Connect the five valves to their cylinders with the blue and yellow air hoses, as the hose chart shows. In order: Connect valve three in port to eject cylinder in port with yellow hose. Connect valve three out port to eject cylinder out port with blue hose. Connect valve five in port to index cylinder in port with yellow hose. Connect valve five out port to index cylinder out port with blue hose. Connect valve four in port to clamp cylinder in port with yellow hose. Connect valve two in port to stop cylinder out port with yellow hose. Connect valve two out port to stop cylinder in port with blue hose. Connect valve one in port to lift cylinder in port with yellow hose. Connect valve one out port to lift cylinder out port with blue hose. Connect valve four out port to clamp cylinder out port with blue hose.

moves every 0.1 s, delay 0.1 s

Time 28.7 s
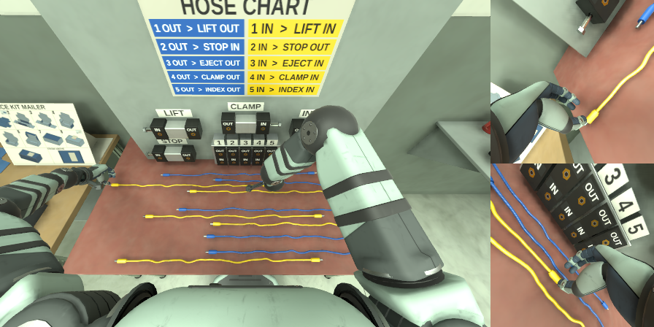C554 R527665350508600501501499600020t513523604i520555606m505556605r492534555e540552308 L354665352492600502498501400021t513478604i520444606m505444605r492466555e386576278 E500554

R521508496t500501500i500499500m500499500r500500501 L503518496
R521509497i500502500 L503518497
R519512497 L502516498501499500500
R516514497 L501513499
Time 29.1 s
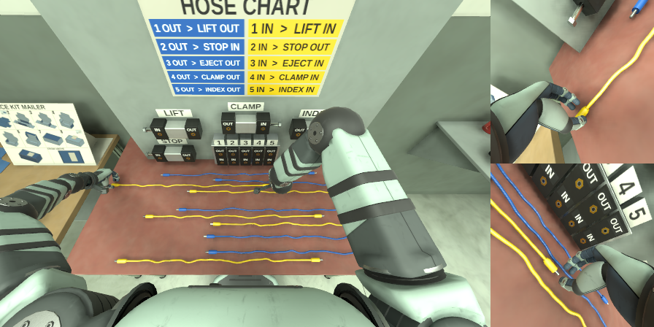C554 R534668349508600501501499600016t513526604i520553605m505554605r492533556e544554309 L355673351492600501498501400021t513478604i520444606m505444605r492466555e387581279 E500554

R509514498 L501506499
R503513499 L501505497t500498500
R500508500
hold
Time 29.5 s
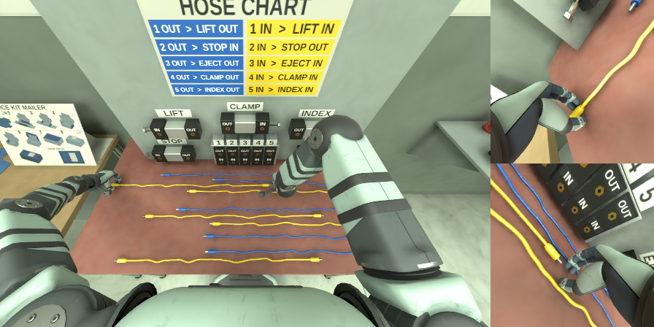C554 R537674349508600501502499600017t513524604i520554605m505554605r492533556e545559311 L354675352492600503499502400022t512478604i519444606m505444605r492466555e388585281 E500554

Lt501499501i501500500
hold
R500503500t500498501i500502501m500501500
R500502503
R499502505i501503501m500501500
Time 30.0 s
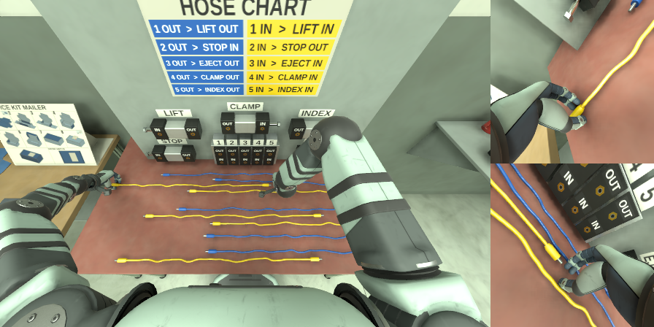C554 R538674349508600502501498600017t512524604i520554605m505555605r492533556e545560312 L354675352492600502499502400021t513477605i520444606m505444605r492466555e388585281 E500554

R493502504i501503500 Li499500500
R487502502i501503500
R481502500t502502499
R478502499t503502499
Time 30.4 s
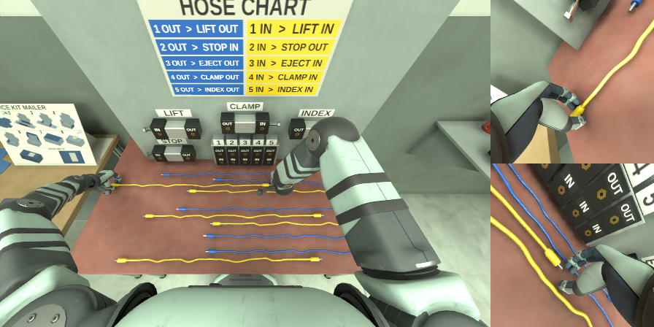C554 R534674351508600501501499600022t510522605i520556605m505555605r492533556e542560311 L354675352492600502499502400021t512478605i520444606m505444605r492466555e388585281 E500554

R480502498t503501500 Lt501499500
R484502498t502501500
R489504499500500500500i500501500
R494506499t502500500e502507501
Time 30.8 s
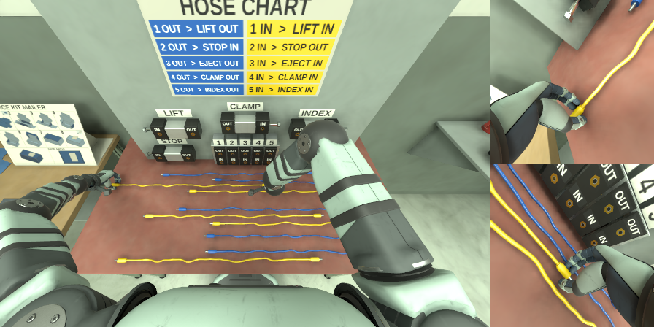C554 R527674351508600501502498600020t513523604i520556605m505555605r492533556e539561311 L354675352492600502499502400021t513478605i520444606m505444605r492466555e388585281 E500554

hold
R498506499 Lt501499500
hold
Rt505500501
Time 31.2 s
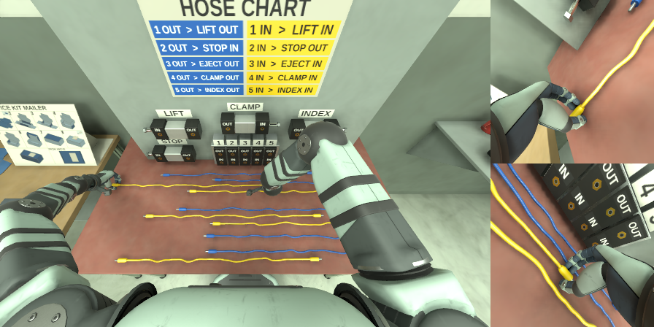C554 R526675352508600502502498600020t511523604i520556605m505555605r492533556e540562311 L354675352492600502499502400021t513477605i520444606m505444605r492466555e389586282 E500554

Rt504501501i500501501m500498500 Lt500497500i500503500m500502500
R498506498501500501500t502504501i500497501m500495500 L502506499t500495500i500506500m500505500
R498506498502500501500t502505500i500496500m500495500 Li500506500m500505500
Rt503506500i500494500m500495500 L501507499t500494500i500506500m500505500
R499507499t503507500i500494500m500495500 Lt501493500i500506500m500505500
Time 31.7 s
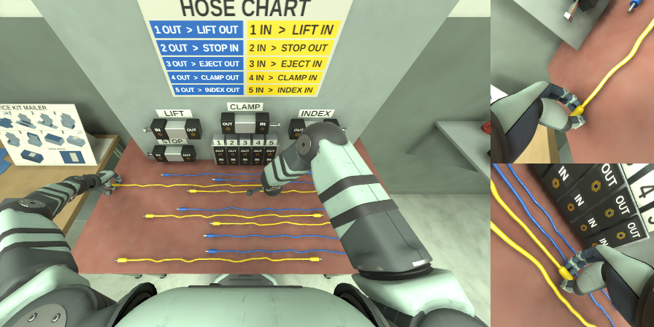C554 R526675352508600503502497600016t509524605i520554606m505551605r492533556e539563312 L354675353492600502499502400015t512476605i520449606m505448605r492466555e389586282 E500554

Ri500495500m500495500 Li500506500m500505500
Rt504502500i500495500m500500499 L501507500t500496499i500503499m500502499
R500504500t504509498i499497499m500497498r500500499 L501504500t501490497i499504498m500503498r500500499
R500499500500500499500t505515495i499494497m500494496r500500497 L501499499t502483495i499506497m500505497r500500498
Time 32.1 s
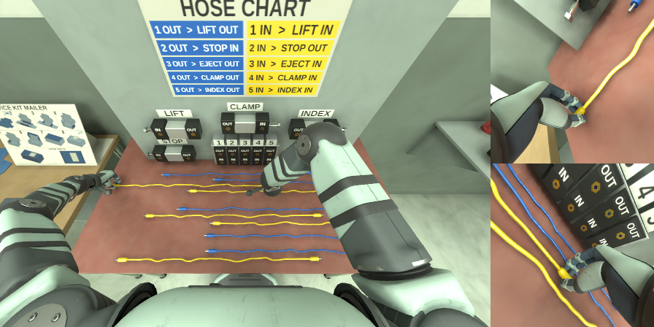C554 R526675352508600503502496600011t509525605i520549606m505549606r492533556e539563312 L354675353492600502499502400011t512476606i520453606m505452606r492466555e389586282 E500554

R498493499501500496500t505520493i498493496m499492496 L502493499500500504500t502479493i498508497m500506497r500500497
R497487498501500494500t504518494r500500497e495493498 L503487499500500507500
R499488497i498492497e499494499 L503487497t502482494m499507497r500500498
Rt503516495r500500498e500499500 Li498510496m499508496r500500498
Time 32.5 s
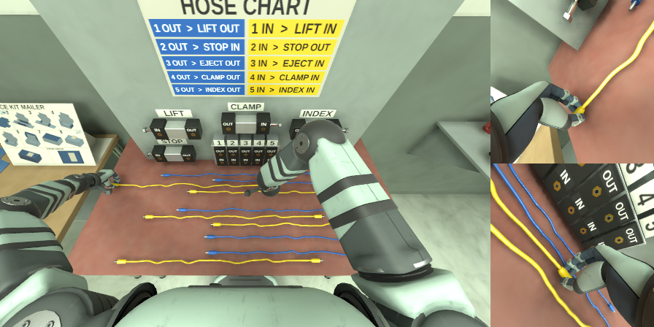C555 R526672350513599503501497600009t510527605i519549605m505549605r492534553e539560309 L355673351487599501499501400008t512473605i520452606m506451605r492466553e388579278 E500554

Rr500500498 Lr500500498
hold
Rt502516495r500500498 Lr500500498
hold
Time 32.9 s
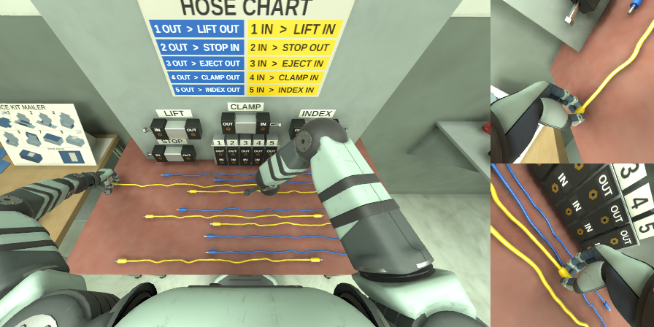C554 R526671350514599504501496600009t510527605i519549605m504549605r492534550e539559310 L355672351486599501499501400008t512473605i520453606m506452605r492466551e387578279 E500554

L502497497
Rr500501498 Lr500499498
L502498498
hold
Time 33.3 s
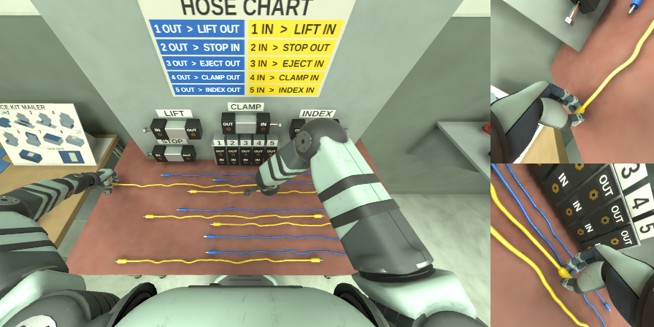C554 R526671350514599504501496600009t509527605i519549605m504549605r492534549e539559309 L355672351486599502499501400008t512473605i520453606m506452605r492466549e387577278 E500554

L502499499
Rt502516494r499501499 Lt503482494r500499499
hold
hold
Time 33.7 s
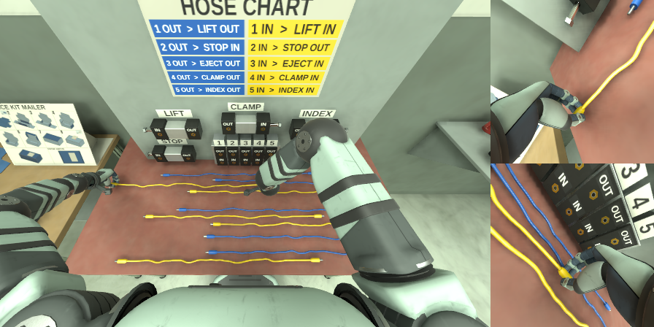C554 R526671350514599504501496600009t509527604i519548605m504549605r492535547e539559309 L355672351486599501499501400008t512473605i520453606m506452605r492465547e387577278 E500554

hold
hold
hold
hold
R501498499500500499500 L502497499501500501500
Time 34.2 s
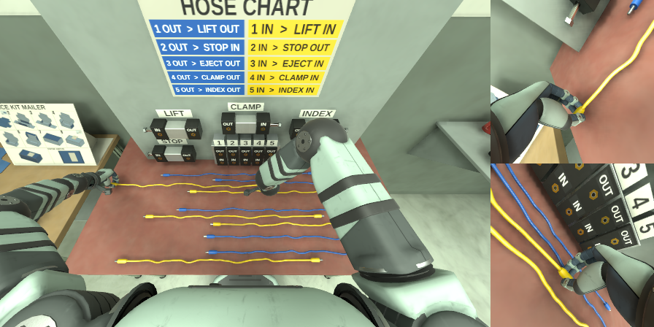C554 R526671350514599504501496600009t509527604i519548605m504549605r491536547e539560309 L355672351486599501499501400008t512473605i520453606m506452605r492464547e387577278 E500554

R499492499500500496500t503521492i499490496m500489495r500501500e499500500 L504491499501500504500t503477491i498512495m499510495r500499500
R496484499500500492500t503523492e498497499 L506483498500500508500t504476490
R493476499500500488500e495496498 L509474498500500512500
R492470499500500485500m500488494e491496497 L511469498500500515500m499511495
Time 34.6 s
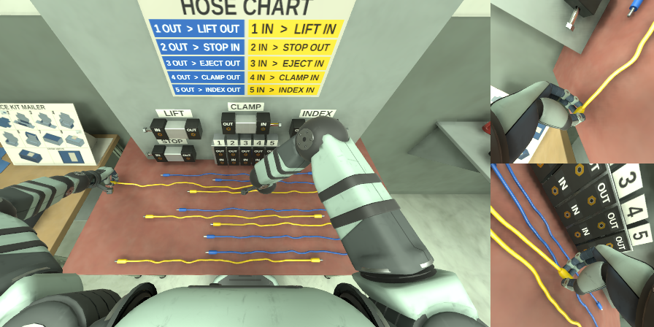C554 R524664350525597503501496600008t507528604i520547605m505549605r491536547e538558309 L357665351475597502499502400008t513473605i521453606m506452605r492464547e384570275 E500554

R494467498500499484500e489495496 L515465497500501517500e494477489
R497467496500497485500e492493496 L520463496499503517500e494480487
R506466494500493487500e500483496 L530466494499505513500
R515467491500489490500t506522491e508475496 L540469492500508509500
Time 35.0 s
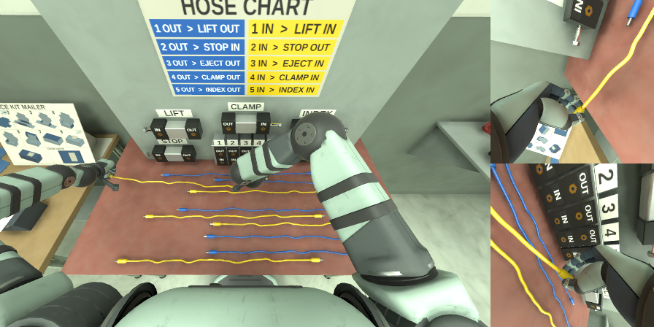C554 R523651349544590504497497600007t507528604i520546605m507549605r491536547e536555308 L364652350455589504495502400008t513473605i521453606m506452605r492464547e382562270 E500554

R520475491500489495500e516475497 L545474490500511505500
R521482491500490498500 L547480489499512502500
R522485491500490500500 L548483490499512500500
R523484490499489501500t507522492i498492497m497487494 L548483490499512499500
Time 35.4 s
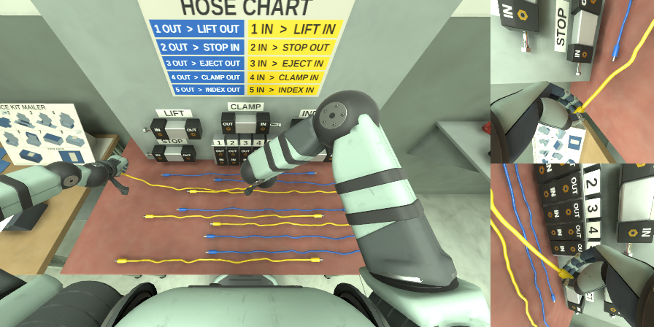C554 R532640346548586513478497598007t507528604i520546605m507549605r491536547e545541306 L386640346451586513476501403008t513472605i521453606m506452605r492464547e379557262 E500554

R525483489499488500500 L548482490499512499500
R525483489499488500500 L548482489499512499500
R524484490499488501500 L548482489499513500500e503491504
R523485490499488501500 L548482490500513500500i496513494
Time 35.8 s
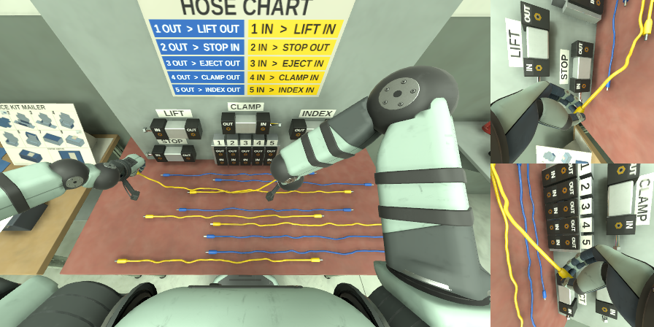C554 R542634342546587520462499593008t508528604i520548605m505549605r491536547e557533303 L404634342455587519460500408008t513472605i521453606m506452605r492464547e380555262 E500554

R525483489499487500500 L548482490499513499500
R528481488499485500500 L548482490499514499500
R528481488499484501500e579502459 L547482489499515500500
R527482489499483501500 L546482489499516500500
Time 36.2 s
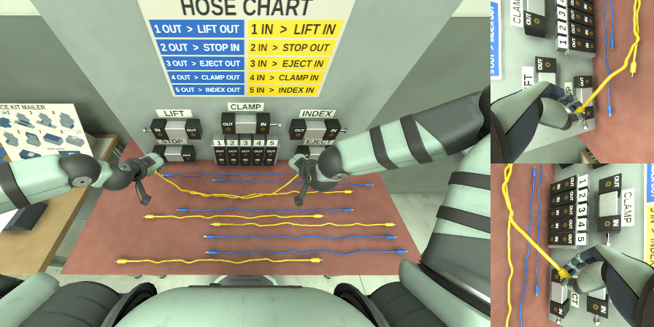C554 R552626337540587528444500583008t509527604i519548605m505549605r491536547e583527292 L425626338460587528442499419008t513473605i520453606m506452605r492464547e383548265 E500554

R524485490499483500500 L544484490499517499500
R520487491499483500500 L539485491499517499500
R517488492499484500500 L533487493499516499500
R515489494499486500500 L528489494499515499500
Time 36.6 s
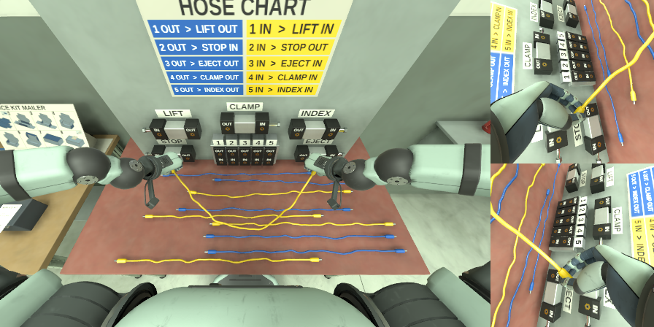C554 R561620334531588536425500566008t509527604i519548605m505549605r491536547e610533271 L443619335469588536423498436008t513473605i520453606m506452605r492464547e387541270 E500554

R511491495499489500500 L521492495500512499500
R508494496499492500500 L514494496500508499500
R504497497 L507497497
hold
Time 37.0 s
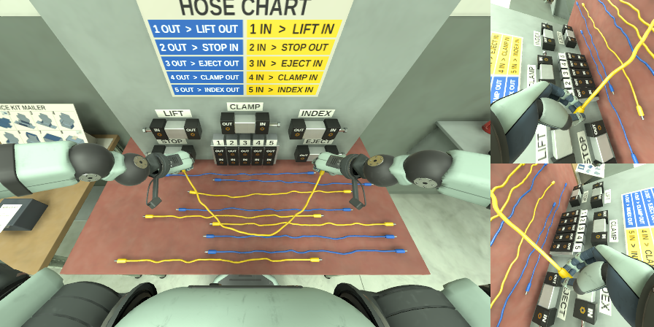C554 R565616332525589539415500553008t509527604i519548605m505549605r491536547e619539259 L452616333476589539414499449008t513473605i520453606m506452605r492464547e389538272 E500554

L500500499500500500500
hold
hold
hold
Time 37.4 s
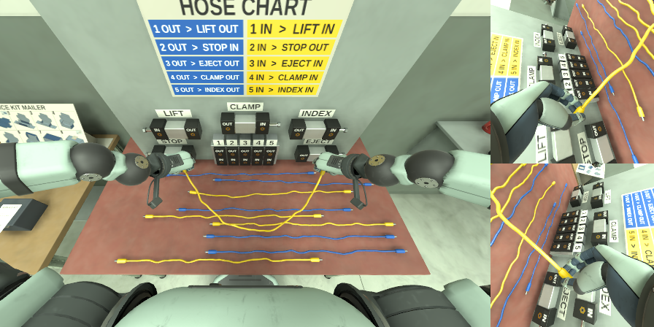C554 R566616332525589539415500553008t509527604i519548605m505549605r491536547e619539258 L453616333476589539414499449008t513473605i520453606m506452605r492464547e390537272 E500554

L499499499
R500499499500499500500 L498499499
hold
hold
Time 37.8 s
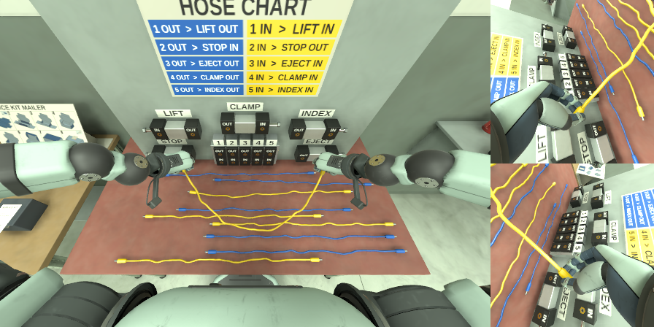C554 R566616332524589539415500553008t509527604i519548605m505549605r491536547e619540258 L452616333476589539414499449008t513473605i520453606m506452605r492464547e389538272 E500554

hold
hold
B501494500
B504482500
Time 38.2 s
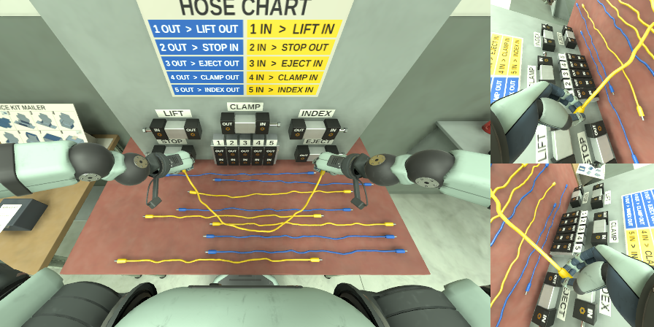C554 R566616332525589539415500553008t509527604i519548605m505549605r491536547e620540258 L452616333476589539414499449008t513473605i520453606m506452605r492464547e390538272 E500554

B508469500
L507499500 B510461500
B510461500
B507471500
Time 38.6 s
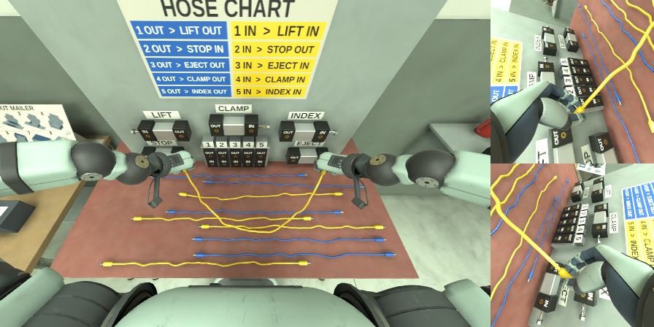C554 R566616333525589539415500553008t509527604i519548605m505549605r491536547e618540257 L453616334476589539414499449008t513473605i520453606m506452605r492464547e388537272 E500554

B504486500
hold
hold
hold
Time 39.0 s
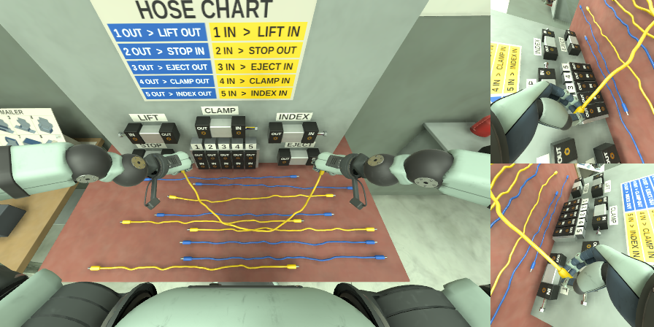C554 R564616332524589539415500553008t509527604i519548605m505549605r491536547e618539258 L451616333476589539414499449008t513473605i520453606m506452605r492464547e387538271 E500554

hold
Rt504523491m499487493
hold
hold
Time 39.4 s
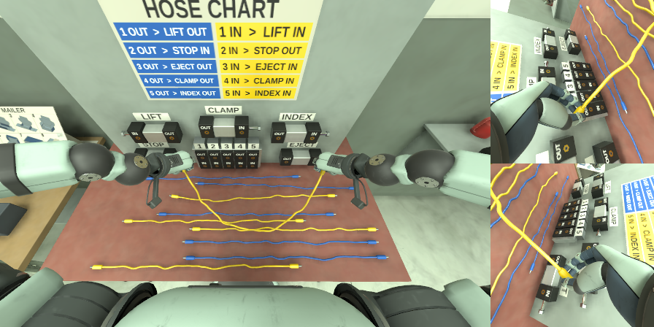C554 R566617332524589539415500553008t508527604i519548605m504548605r491536547e619540258 L452616333476589539414499449008t513473605i520453606m506452605r492464547e389538272 E500554

hold
hold
hold
hold
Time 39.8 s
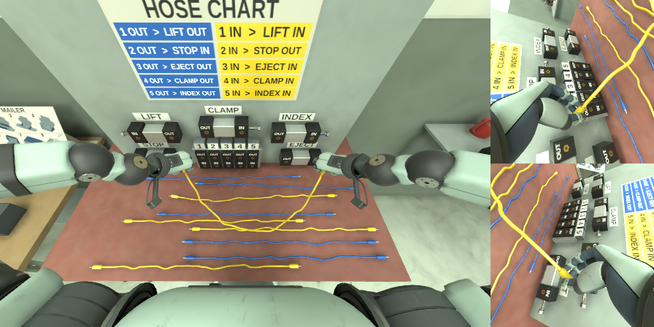C554 R566616332525589539415500553008t508527604i519548605m503548605r491536547e620540258 L452616333476589539414499449008t513473605i520453606m506452605r492464547e390538272 E500554

R505507499500496500500 L508509500500504500500
R509516499500492500500 L516520500500508500500
R512523500499488501500 L523529500499512500500
R515529500499486501500 L528536501499515499500
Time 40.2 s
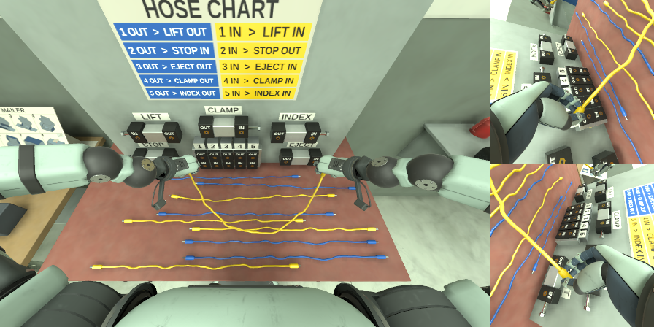C554 R568621333521589541411501545008t508527604i519548605m503548605r491536547e621543257 L457622334479589541410499456008t513473605i520453606m506452605r492464547e391539276 E500554

R517532500500485500500 L530540501499516499500
R517532500499484500500t503523491 L530542500500516499500
R516532500499483500500 L531542500500517499500
R515532502498484501500 L530542502498517499500
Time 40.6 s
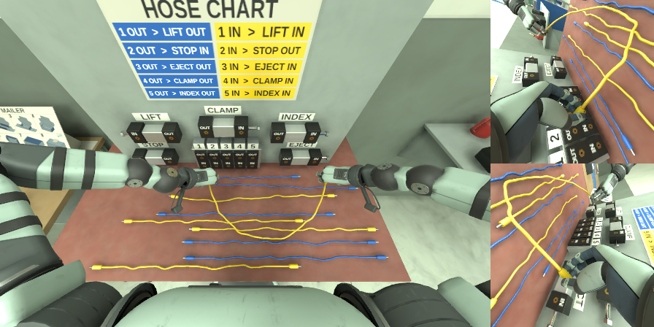C554 R575636333510590543403500523008t508527604i519548605m503548605r491536547e623551258 L470641334490590543402499479008t513473605i520453606m506452605r492464547e398549290 E500554

R515535508496486501500 L527543508496515499500e528531529
R513536515493488500500 L523541516493512498500e529531525
R507531525489492500500 L514534526489507498500e530526521
R501523531487497501500 L504525532487503499500t502477491
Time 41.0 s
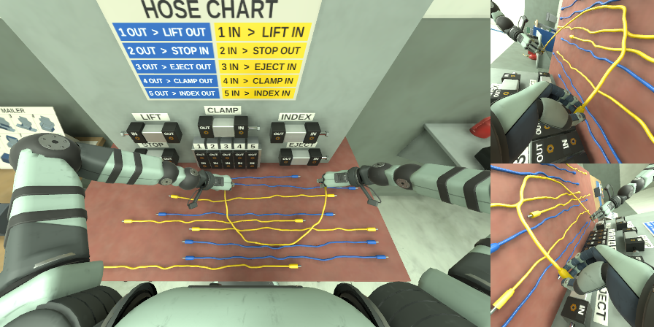C554 R581653340501594534400500502008t508528604i519548605m503548605r491536547e615556277 L482661341500594534400500500008t513473605i520453606m506452605r492464547e413564305 E500554

R498513529490500500500 L499513530489501500500
R498504521494501500500 L498503522493500500500
R499498510497500500500 L499498510
L499498501
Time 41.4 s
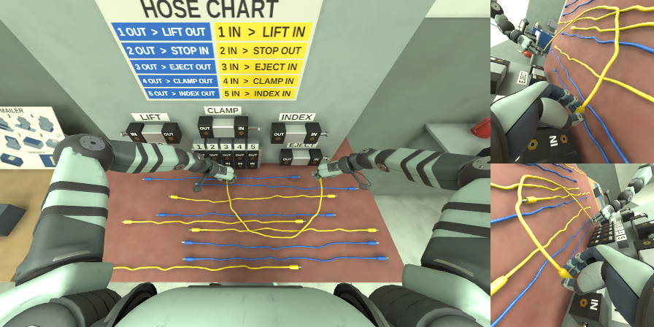C555 R581657349500597523400500501008t508528604i519548605m503548605r491536547e608561287 L483665350501597523400500502008t513473605i520453606m506452605r492464547e421567307 E500554

hold
hold
hold
hold
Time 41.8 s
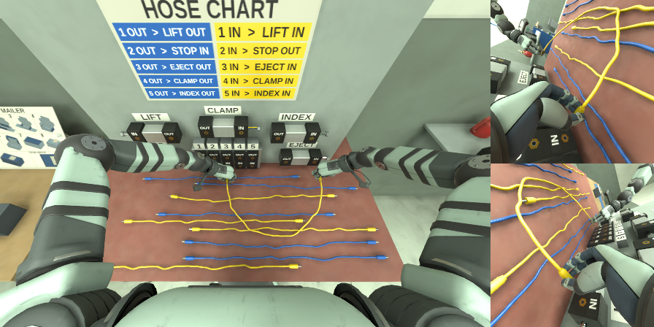C554 R581657349500597523400500501008t508528604i519548605m503548605r491536547e608561288 L483665351501597523400500501008t513473605i520453606m506452605r492464547e421568308 E500554

R499499499 L499500500
R498498499
L499500499
R499499499
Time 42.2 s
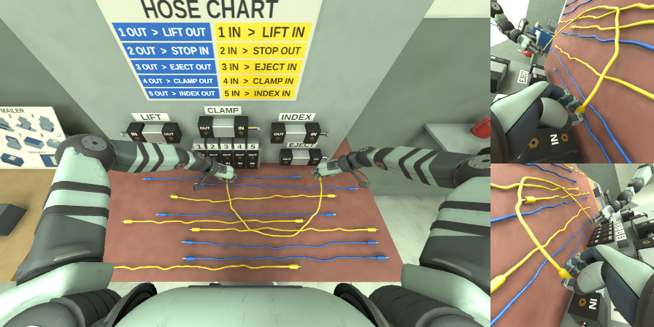C554 R581656350500597523400500501008t508528604i519548605m503548605r491536547e608561288 L483665351501597523400500501008t513473605i520453606m506452605r492464547e421568308 E500554

hold
hold
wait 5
R500500507500502500500 L499500506498501500500
R500501516500503500500 L498501513496502500500
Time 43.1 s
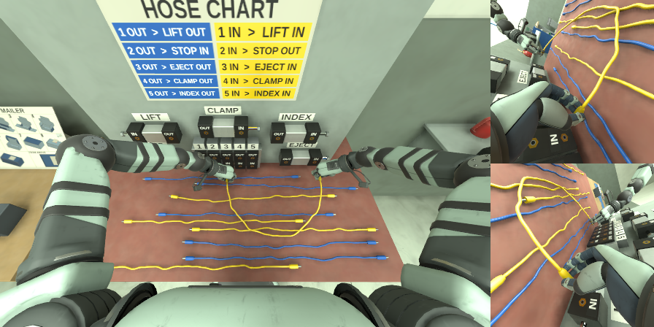C554 R581657350500597523400500501008t508528604i519548605m503548605r491536547e608561288 L482665351501597523400500502008t513473605i520453606m506452605r492464547e421568308 E500554

R500502520500503500500t503522492i499490496 L498502517496502500500
R500502521501503500500 L498502517497501500500
R499501518 L498501514498501500500
R499500513 L499499510
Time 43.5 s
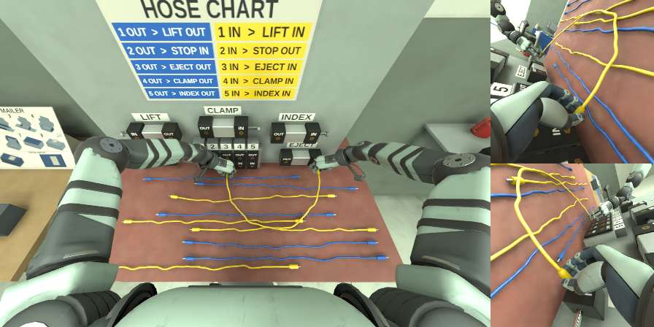C554 R581658360501597523400500506008t507527604i520547605m503548605r491536547e603567293 L482666359501599517400500504008t513473605i520453606m506452605r492464547e427572310 E500554

R498499507 L500499505
R498500502 L500500502
hold
R499499500 L499500499
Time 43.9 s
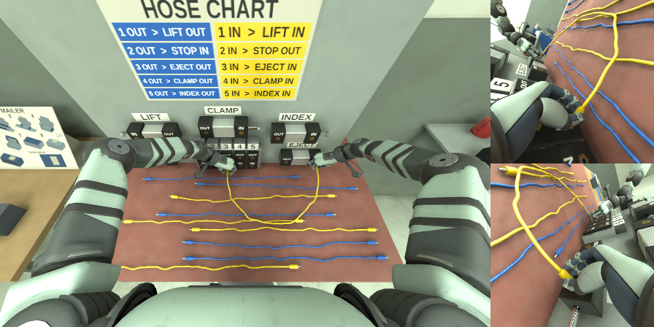C554 R581658362501597523400500506008t507527604i520547605m503548605r491536547e601569295 L482667361501599517400500505008t513473605i520453606m506452605r492464547e429573310 E500554

hold
hold
hold
hold
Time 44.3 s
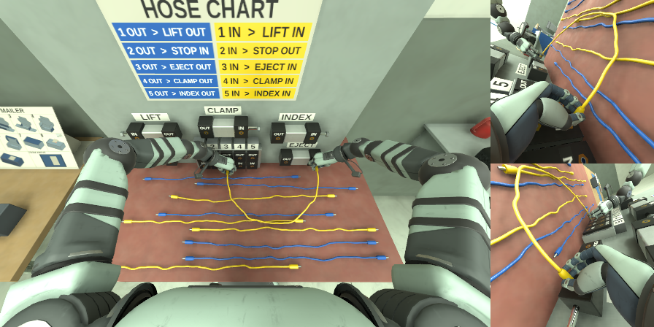C554 R581658363501597524400500506008t507527604i520547605m503548605r491536547e601569295 L482667361501599517400500505008t513473605i520453606m506452605r492464547e429573310 E500554

R499498497
L499498498
hold
Rt505523491i497491496
